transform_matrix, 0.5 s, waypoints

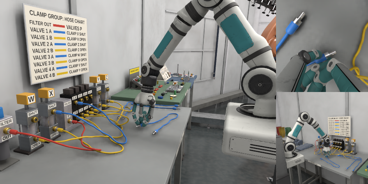R 534 -68 31, 8 19 -98, 96 -26 3, 13, tips 0 -13 149, -20 6 93, 10 14 148, -9 8 144, 12 3 124. Base. Camera 159 806 393, 40 -89 -22, -91 -41 1
matrix: 0.252 0.965 0.078 0.534 0.947 -0.262 0.187 -0.068 0.201 0.027 -0.979 0.031; gripper: 0.013; thumb: 0.000 -0.013 0.149; index: -0.020 0.006 0.093; middle: 0.010 0.014 0.148; ring: -0.009 0.008 0.144; little: 0.012 0.003 0.124
base: 0.000 0.000 0.000

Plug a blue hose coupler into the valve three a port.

matrix: 0.252 0.965 0.078 0.534 0.947 -0.262 0.187 -0.068 0.200 0.026 -0.979 0.037; gripper: 0.000; thumb: 0.000 -0.004 0.144; middle: 0.009 0.012 0.147; ring: -0.003 -0.003 0.137; little: 0.012 0.004 0.124
